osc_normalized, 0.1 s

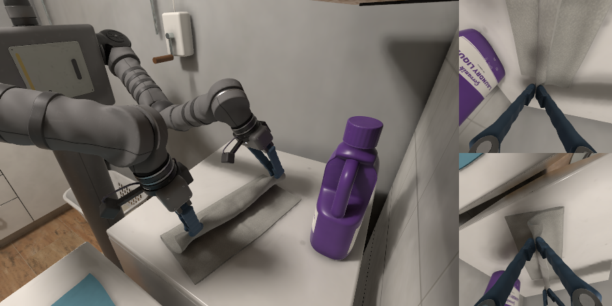R 682 -74 924, 8 27 -96, -96 27 -1, 2. L 753 196 928, 38 35 -86, -89 38 -24, 2. Camera 948 -305 1303, -50 70 -51, 83 56 -3

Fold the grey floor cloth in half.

[0.039, -0.014, -0.044, 0.000, 0.000, 0.000, 1.00, 0.039, -0.014, -0.044, -0.012, -0.015, 0.000, 1.00]
